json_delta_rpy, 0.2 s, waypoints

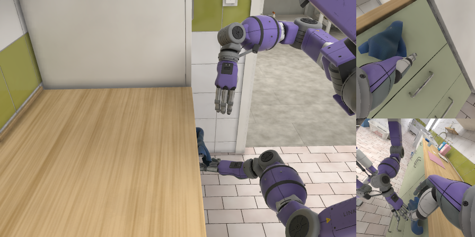R 381 -305 928, 0 0 -100, 24 97 0, 48, tips 15 15 125, 21 78 125, 4 78 126, -13 79 121. L 397 -258 635, 31 -13 -94, -87 36 -34, 29, tips 55 -104 75, 26 -141 100, 6 -154 102, -18 -147 93. Camera 538 534 1418, 0 -84 -54, -100 1 -2

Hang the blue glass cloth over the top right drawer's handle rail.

{"right": {"position": {"x": 2.0, "y": -2.0, "z": 8.0}, "rotation": {"roll": 0.0, "pitch": 0.2, "yaw": 0.0}, "grip": 0.49, "thumb": {"thumb_x": 0.1, "thumb_y": 0.4, "thumb_z": -0.2}, "index": {"index_x": -0.1, "index_y": -0.7, "index_z": 0.6}, "middle": {"middle_x": 0.1, "middle_y": -0.4, "middle_z": 0.0}, "ring": {"ring_x": -0.3, "ring_y": 0.2, "ring_z": 0.1}}, "left": {"position": {"x": 3.9, "y": -1.0, "z": 1.3}, "rotation": {"roll": -0.1, "pitch": 0.1, "yaw": 0.2}, "grip": 0.31, "thumb": {"thumb_x": 0.0, "thumb_y": 0.0, "thumb_z": -0.1}, "index": {"index_x": 0.0, "index_y": -2.2, "index_z": -3.0}, "middle": {"middle_x": -3.4, "middle_y": -3.9, "middle_z": -6.2}, "ring": {"ring_x": -0.6, "ring_y": 0.3, "ring_z": 1.5}}}
